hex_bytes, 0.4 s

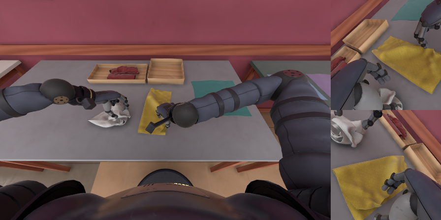R -8 457 264, -2 100 3, -45 -3 89, 47, tips 15 16 124, 23 78 125, 7 78 125, -10 40 66, -21 39 60. L -205 414 290, 16 98 -9, -53 1 -84, 44, tips 15 -17 124, 23 -77 125, 7 -77 125, -10 -40 66, -21 -39 59. Base. Head 0 54. Camera 522, 0 81 58, 100 0 0

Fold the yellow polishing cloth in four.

8937B484E8047E2B7C8188008008008008008008008008008008008008008008008767C983B8067F07BA894800800800800800800800800800800800800800800800800800800800800
